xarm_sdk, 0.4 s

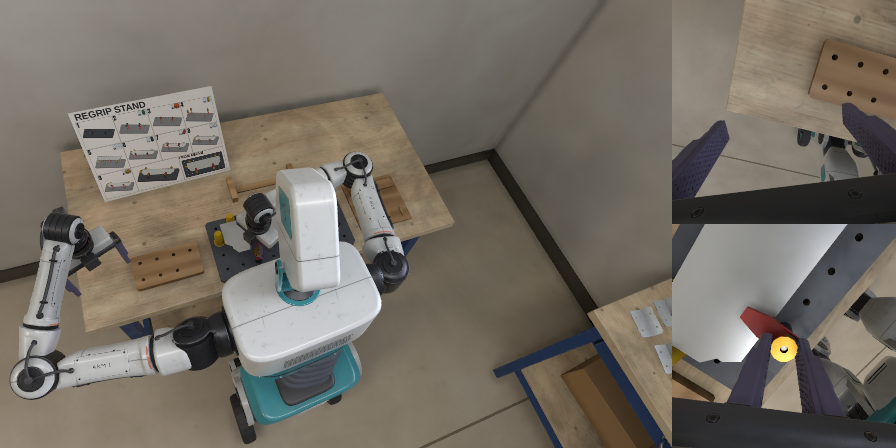R 322 5 73, 0 0 -100, -89 -45 0, 27. L 354 422 169, 1 0 -100, 35 -94 0, 128. Base. Camera -234 197 1328, 39 -32 -87, -40 -90 15
right.set_servo_cartesian([322.1, 4.8, 73.0, 180.0, -0.1, -63.1])
right.set_gripper_position(181)
left.set_servo_cartesian([353.7, 422.0, 168.9, 179.7, -0.3, 20.7])
left.set_gripper_position(849)
base.move(0.0, 0.0, 0.0)

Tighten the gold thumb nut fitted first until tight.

right.set_servo_cartesian([322.1, 4.7, 73.1, 180.0, 0.0, -99.5])
right.set_gripper_position(149)
